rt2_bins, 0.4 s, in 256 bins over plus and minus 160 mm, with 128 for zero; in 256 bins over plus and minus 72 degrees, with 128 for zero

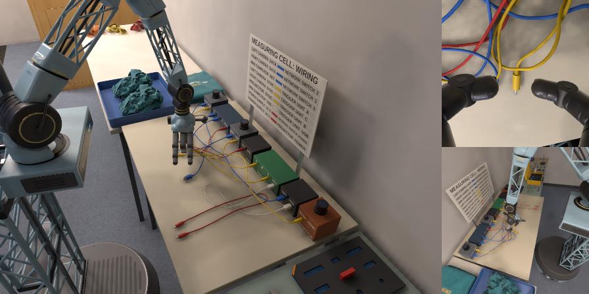R 519 253 57, 0 0 -100, -22 -97 0, 35, tips 0 -31 157, 30 121 161, 0 28 160, -30 125 157. Base. Camera 413 -843 909, 19 76 -62, 97 -23 1

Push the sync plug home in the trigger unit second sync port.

0 126 129 121 128 128 127 209 128 132 126 128 128 129 128 127 128 128 127 128 128 128 128
